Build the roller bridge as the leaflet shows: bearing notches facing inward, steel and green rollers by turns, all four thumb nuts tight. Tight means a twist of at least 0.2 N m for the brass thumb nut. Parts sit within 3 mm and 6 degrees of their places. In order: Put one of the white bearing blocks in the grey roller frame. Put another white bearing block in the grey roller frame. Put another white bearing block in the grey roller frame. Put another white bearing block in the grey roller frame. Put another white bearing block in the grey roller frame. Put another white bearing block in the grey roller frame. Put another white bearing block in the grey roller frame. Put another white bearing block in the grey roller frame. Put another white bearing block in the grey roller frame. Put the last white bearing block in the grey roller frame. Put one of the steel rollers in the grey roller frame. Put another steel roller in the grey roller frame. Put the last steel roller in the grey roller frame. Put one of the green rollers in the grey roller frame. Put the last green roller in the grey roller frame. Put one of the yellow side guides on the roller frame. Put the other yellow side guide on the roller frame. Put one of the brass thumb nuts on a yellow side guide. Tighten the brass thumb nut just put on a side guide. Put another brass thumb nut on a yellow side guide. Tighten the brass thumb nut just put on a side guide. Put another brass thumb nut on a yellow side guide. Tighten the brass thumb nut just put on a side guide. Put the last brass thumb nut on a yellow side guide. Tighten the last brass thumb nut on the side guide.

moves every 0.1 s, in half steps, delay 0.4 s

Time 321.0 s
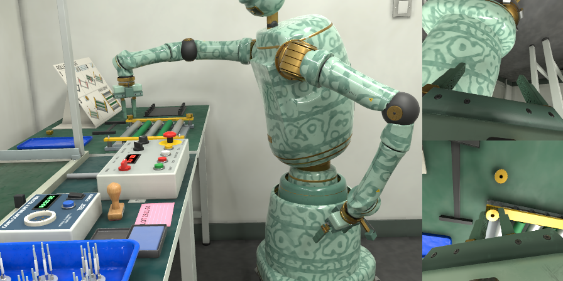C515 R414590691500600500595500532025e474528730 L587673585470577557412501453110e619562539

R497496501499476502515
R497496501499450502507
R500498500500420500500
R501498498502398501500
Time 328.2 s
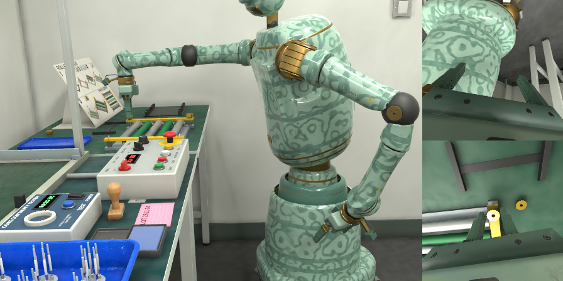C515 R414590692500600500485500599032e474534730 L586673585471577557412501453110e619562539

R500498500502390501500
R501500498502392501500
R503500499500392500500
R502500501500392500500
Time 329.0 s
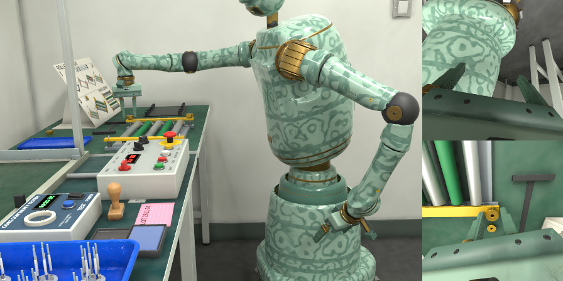C515 R413589692500600500403500475032e475541729 L586673585471577557412501453110e619562539

R500500500500390500500
R500498500500392500500
R500498500500392500500
R500500500499392502500
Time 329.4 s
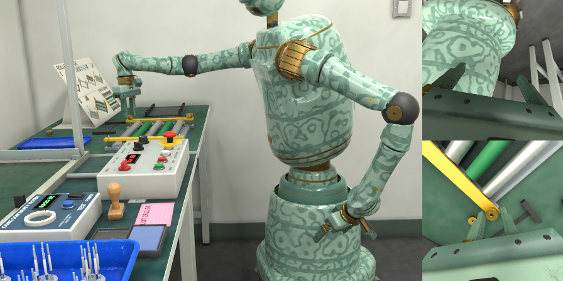C515 R412589691501600500454500411032e475545728 L587673585471577557412501453110e619562539

R503500499499396502500
R502498501500416500500e501504498
R500500500500446500482
R500498500500492500500
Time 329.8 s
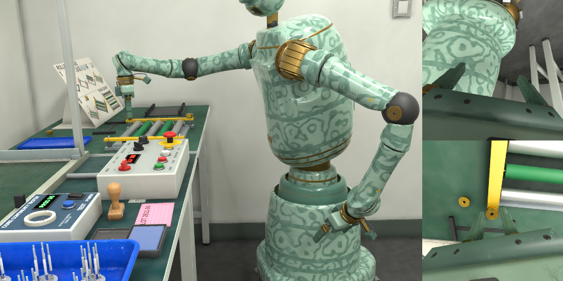C515 R413589691501600500525500403032e475548726 L586673585471577557412501453110e619562539

R502500501500538500500
R502500501500578500500
R502500501500602500500
R502500501500612500500
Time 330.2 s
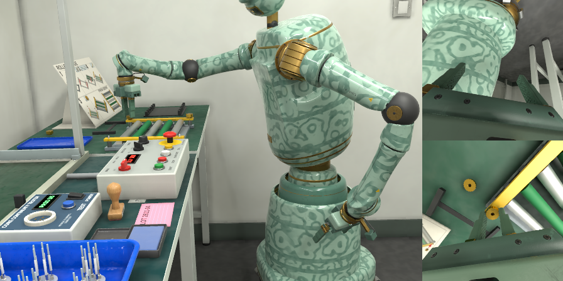C515 R413589691500600500577500437025e475550726 L587673585471577557412501453110e619562539

R503500499500616500500
R503500499501616498500
R501500498501616498500
R502500497500616500500
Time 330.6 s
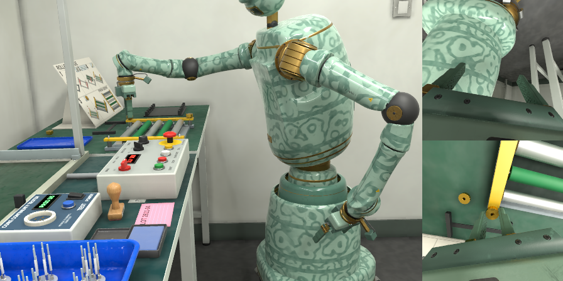C515 R413589691500600500526500403025e475548727 L586673585471577557412501453110e619562539

R502500497500614500500
R502500497498614499500
R500500496498616499500
R500500496499616502500
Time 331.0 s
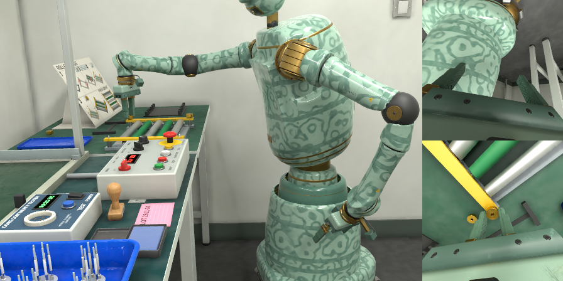C515 R412589692500600500442500419025e475545728 L587673585471577557412501453110e619562539

R499500494499616502500
R498500496499616502500
R498500496497616501500e498478503
R496500495497616501500
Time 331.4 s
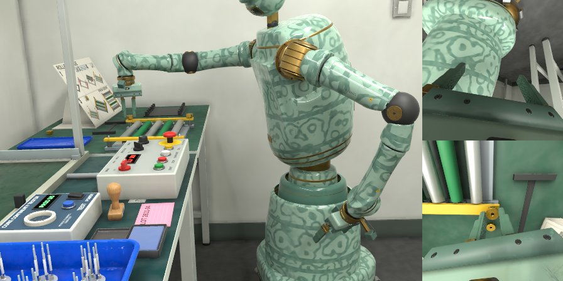C515 R413589693500600500400500493025e475541729 L587673585471577557412501453110e619562539

R497500498499616502500
R498500499502618501500
R501500498500612500500
R501500498500590500500
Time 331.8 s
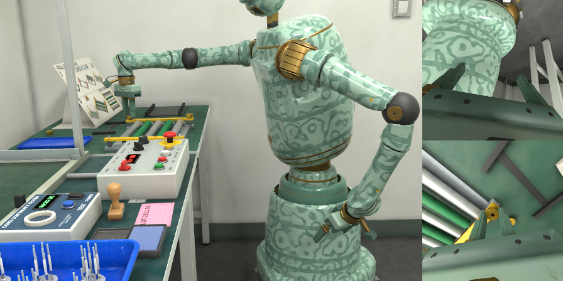C515 R413589693500600500431500572026e475537730 L587673585470577557412501453110e619562539

R502498497500562500500
R502498497499532502500
hold
hold
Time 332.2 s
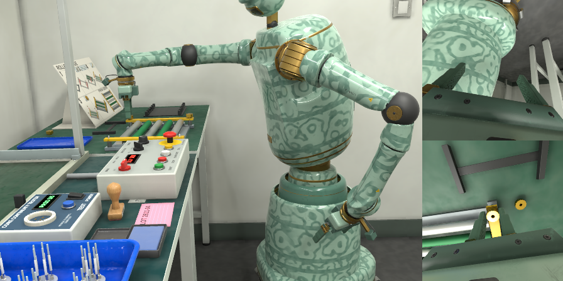C515 R414590692500600500508500600026e474534730 L586673585471577557412501453110e619562539

R502498497498514499500
R504498498498532499500
R504498498498550499500
R502498497500562500500
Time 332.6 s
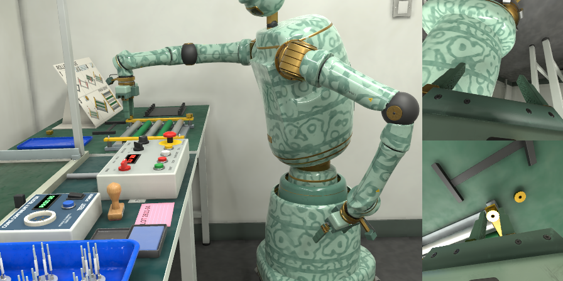C515 R414590692499600501528499596026e474533730 L586673585471577557412501453110e619562539

R501498498500554500500
R501498498499538502500
R500498500499522502500
hold
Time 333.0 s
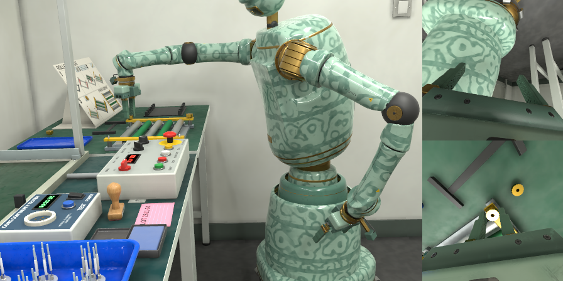C515 R414590692500600500554500584026e475532730 L587673585471577557412501453110e619562539

hold
R500498500500512500500
R500498500500520500500
R500498500500524500500
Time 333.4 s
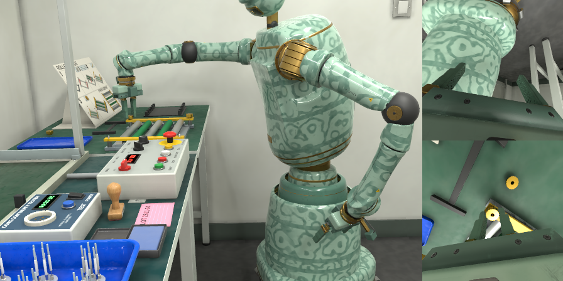C515 R414590692500600500572500569026e475530731 L587673585471577557412501453110e619562539

R501498498500522500500
R501498498500514500500
hold
hold
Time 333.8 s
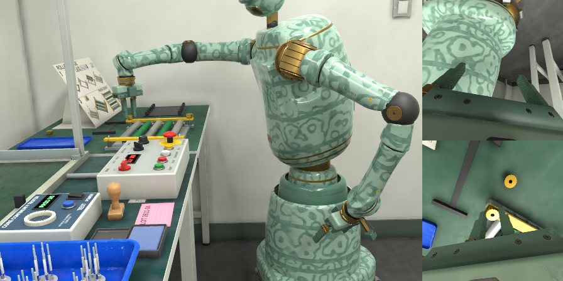C515 R414590692500600500578500562026e475530730 L586673585471577557412501453110e619562539

R500498500500502500515
R500498500500500500508
R500498500500500500500
R502500501
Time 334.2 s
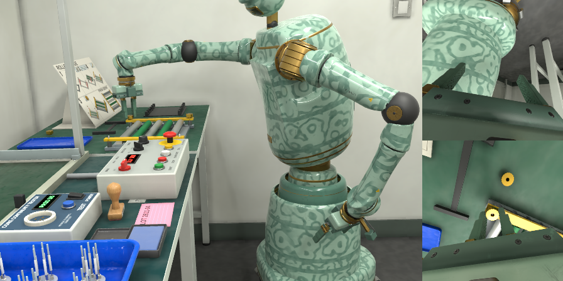C515 R414590691500600500583500556026e475530730 L586673585471577557412501453110e619562539

R502496501
R502478504500498500500
R503460514500492500500e505474510
R505466544500472500500
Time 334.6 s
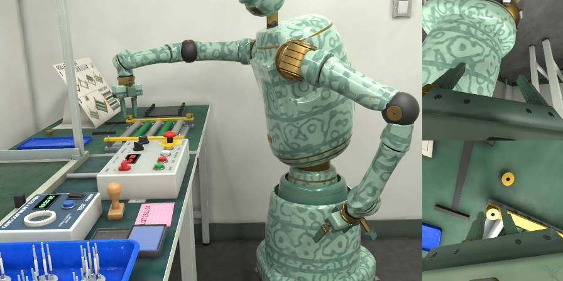C515 R414589691500600500583500555034e474529730 L587673585471577557412501453110e619562539

R508484569500454500505
R509508575500452500500
R507524564500460500497
R502532537500476500500
